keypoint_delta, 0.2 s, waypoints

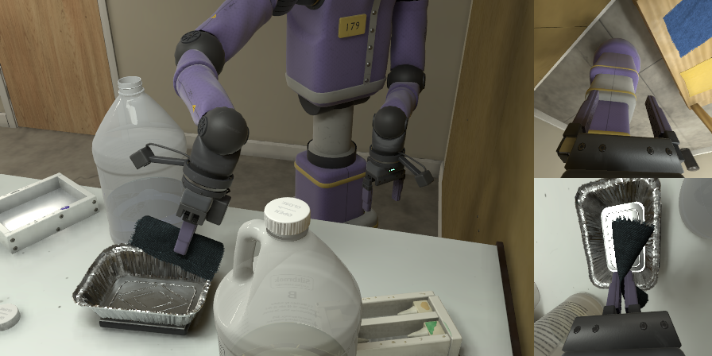R -130 455 598, -37 91 -16, 10 21 97, 5. L 229 596 921, 0 100 0, -88 0 -48, 68. Camera 1428, -1 50 86, 100 2 0

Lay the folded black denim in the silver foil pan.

R464510499479486486479490494 L500500500500500500500500500
